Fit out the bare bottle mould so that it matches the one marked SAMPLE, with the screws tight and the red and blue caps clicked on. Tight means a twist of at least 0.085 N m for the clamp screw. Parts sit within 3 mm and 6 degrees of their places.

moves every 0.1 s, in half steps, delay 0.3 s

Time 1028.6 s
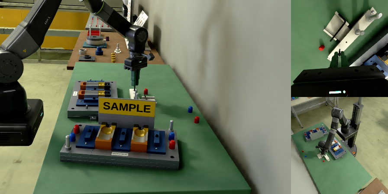C522 R492623595501600501440501420008e428503567

R461478508500418500500
R457480508500410500500
R456484506500406500500
R458486507500406500500
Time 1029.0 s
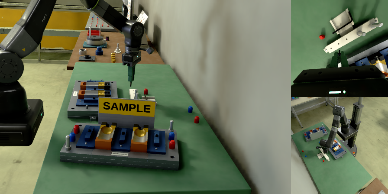C522 R487618596501600501473501404008e424500566

R458488507501406502500
R455488509501404502500
R454492507500404500500
R456492506500404500500
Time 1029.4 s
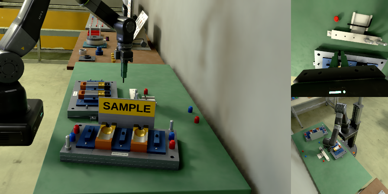C522 R478615597500600501541501409008e417496565

R457494506501404502500
R457494506501404502500
R456496506500404500500
R453500506500404500500
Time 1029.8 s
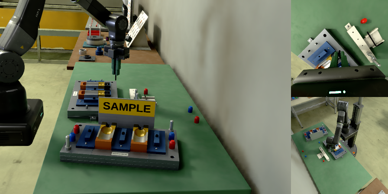C522 R469613599499600501591502459008e411493564

R454502507500404500500
R456502506500404500500
R456504506501406502500
R458506507501410502500
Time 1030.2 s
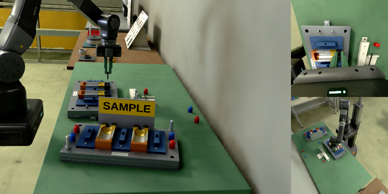C522 R460613601498600500596502528008e406491564

R462508505500422500500
R470508503500436500500
R479508503500452500500
R486506503503468501500
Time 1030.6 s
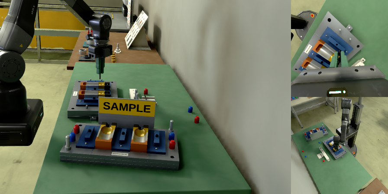C522 R451614603498600498556502583008e402489564

R491504500503484501500
hold
hold
hold
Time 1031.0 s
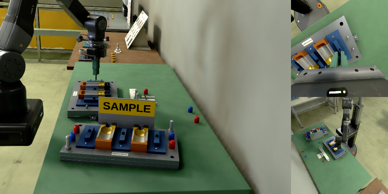C522 R447616605499600498528502596008e399489565

R501500497497500499500
R501502497
R500504500500500500500
R497506499
R496508497
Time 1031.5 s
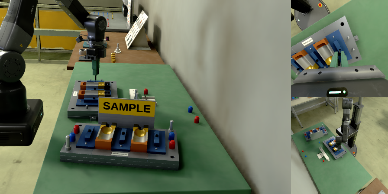C522 R447617604499600498527503596008e399489565

R496508497
hold
hold
hold
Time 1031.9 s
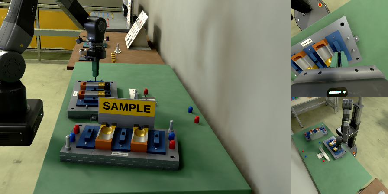C522 R447618605499600498527502596008e400490566

R501506497
R501514497
R501516497
R502514499502500499500
R502512499
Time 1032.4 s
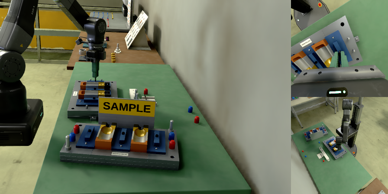C522 R447620605499600498527502596008e400490567

R501510497502500499500
R499506498
R499504498
hold
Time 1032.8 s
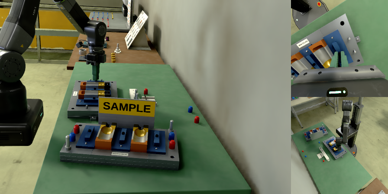C522 R447623605499600498527502596008e402491569

hold
R501504497
R501506497500508500500
R501506497500548500500
R501506497500592500500
R501506497500614500500
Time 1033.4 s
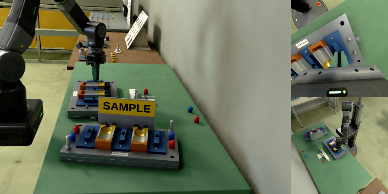C522 R447623605499600499527501596008e402492569

R499506498500620500500
R499506498500620500500
R499506498500620500500
R499506498500620500500
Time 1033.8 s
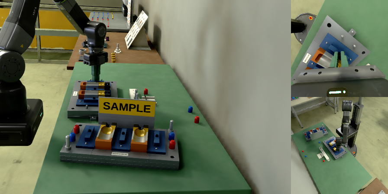C522 R447623604499600500574501567008e403492569

R499506498500620500500
R499506498500618500500
R499506498500618500500
R499506498500620500500
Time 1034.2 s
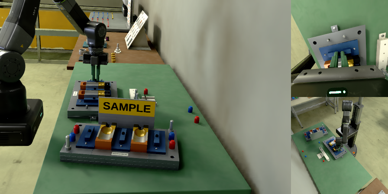C522 R447623604499600501599501486008e403492569

R501504497500620500500
R501504497500620500500
R501504497500620500500
R501504497500620500500
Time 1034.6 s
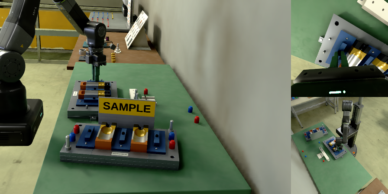C522 R446624604500600501552501415008e402492569

R501504497500620500500
R501504497500618500500
R501506497500618500500
R501506497500620500500
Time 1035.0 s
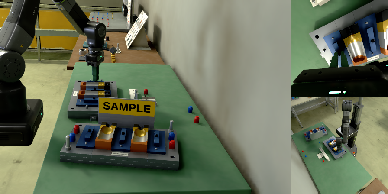C522 R446624604501600501468501405008e402492569

R501506497500620500500
R501506497499620498500
R501506497499612498514
R501506497500570500507
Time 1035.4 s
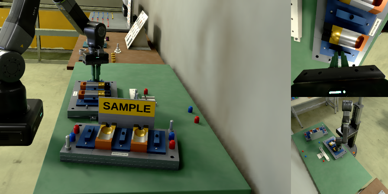C522 R446624605501600500407501464008e403492569

R501506497500526500500
hold
R499502498500494500500
R499498498502452499500
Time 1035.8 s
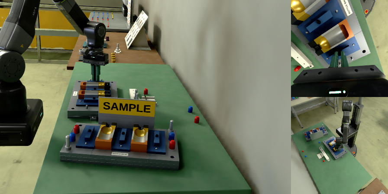C522 R446624605501600499407501536008e402492569

R499496498500406500500
R499496498500384500500
R499498498500382500500
R499498498500382500500
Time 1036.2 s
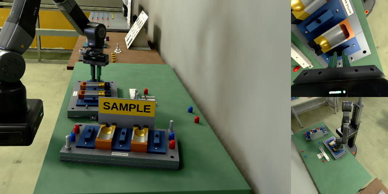C522 R446624605501600499403501524015e403492570

R497496499500380500500
R497496499500380500500
R499496498500382500500
R499496498500382500500
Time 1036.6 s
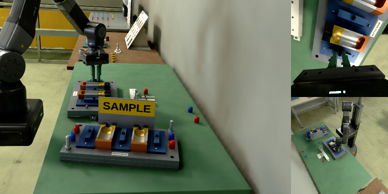C522 R446624605501600500419501442015e403492570

R499498498500380500500
R498500497500380500500
R498500497500382500500
R499498498500382500500
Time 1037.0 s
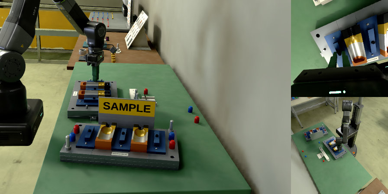C522 R446623605501600501505501400015e402492569

R499498498500380500500
R501498497500380500500
R500500496500382500500
R499500498500382500500
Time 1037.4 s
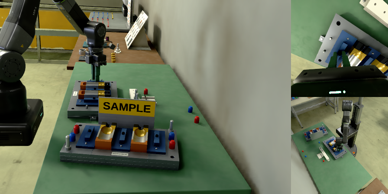C522 R446623604500600501573501432015e402492569

R499498498500380500500
R499498498500380500500
R501498497500380500500
R499500498500382500500
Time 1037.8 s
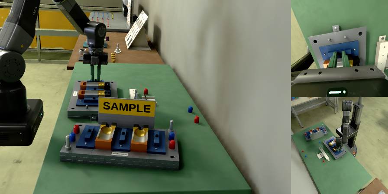C522 R447623604499600501599501513015e402492569

R499500498500382500500
R499500498500380500500
R499498498502380499500
R499498498502382499500
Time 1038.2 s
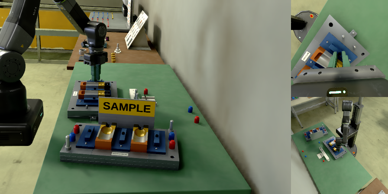C522 R447623605499600499552502585015e402492569

R498498497500390500500
R500498496500430500500
R501500497500474500500
hold
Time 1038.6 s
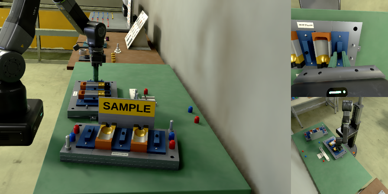C522 R447623605500600499467501594015e402492569

hold
R499498498500500500484
hold
hold
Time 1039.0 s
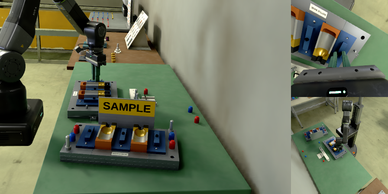C522 R447624605500600498440501580015e402492569

hold
hold
hold
R499498498502508499500
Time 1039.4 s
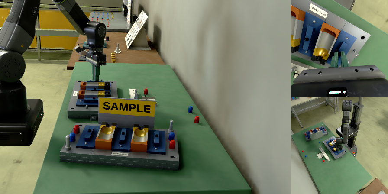C522 R447623605500600498439502580009e402492569

R499498498502550499500
R499498498500594500500
R499498498500614500500
R499498498500618500500
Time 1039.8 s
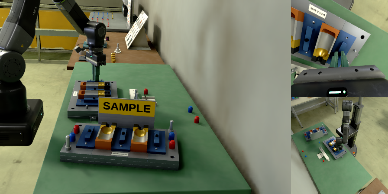C522 R447623605500600499445501583009e402492569

R496498497500620500500
R496498497500620500500
R496498497500618500500
R499498498500618500500
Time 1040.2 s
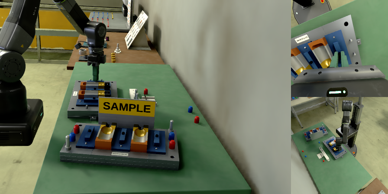C522 R447623605499600499536501593009e402492569

R499498498500620500500
R497498499500620500500
R499498498500618500500
R499498498500618500500
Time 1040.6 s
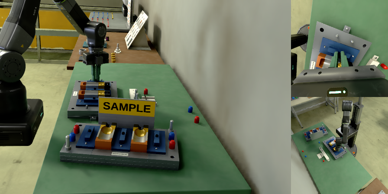C522 R447624604499600500591501542009e402492569

R499498498502620499500
R499498498502620499500
R499500498500618500500
R499500498500618500500
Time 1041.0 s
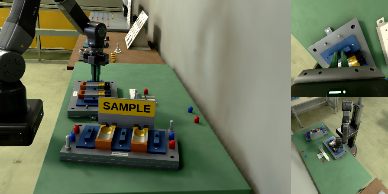C522 R446624604499600501590501456009e403492569

R499498498500618500500
R499498498500620500500
R499498498500620500500
R501500497502618499500
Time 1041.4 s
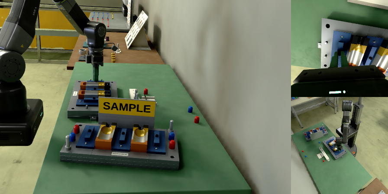C522 R446624604500600501523501403008e402492569

R501500497502618499500
R501500497500620500500
R501500497500620500500
R501500497500618500500
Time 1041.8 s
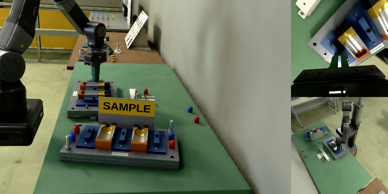C522 R446624605501600501440501420008e402492569

R499500498500618500500
R499500498500612500514
R499500498500570500507
R499500498500526500500
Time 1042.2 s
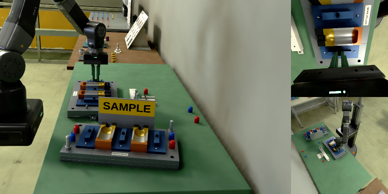C522 R446624605501600500400501496008e402492569

hold
hold
hold
R499498498500492500500
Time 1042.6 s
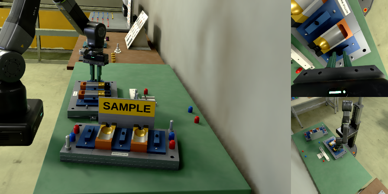C522 R446624605501600499408501538015e402492570

R498498497500450500500
R498498497500406500500
R499498498502386499500
R500498500502382499500
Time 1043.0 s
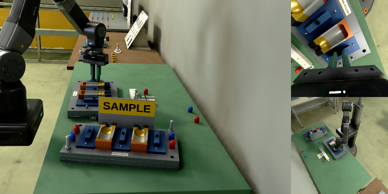C522 R446624605501600499405501532015e402492570

R499498498500382500500
R499498498500380500500
R499500498500380500500
R501498497500382500500
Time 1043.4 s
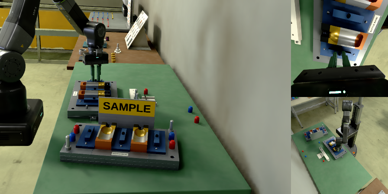C522 R446624605502600500413502451015e402492569

R501498497500382500500
R499498498500380500500
R498500497500380500500
R499498498500382500500
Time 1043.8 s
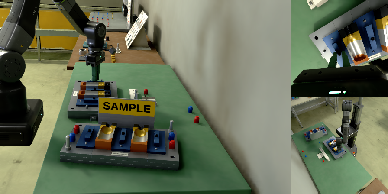C522 R446624605501600501483501402015e402492569

R499498498500382500500
R499498498500380500500
R499500498500380500500
R498500497500382500500
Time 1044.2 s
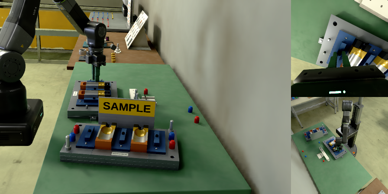C522 R446623604499600501565501424015e402492569

R498498497500382500500
R499498498500380500500
R499498498502380499500
R499498498502382499500
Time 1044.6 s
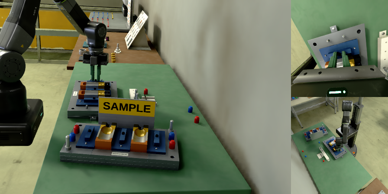C522 R446624604498600500599502513015e403492569

R501498497500382500500
R501500497499382498500
R499500498500382500500
R499498498500380500500
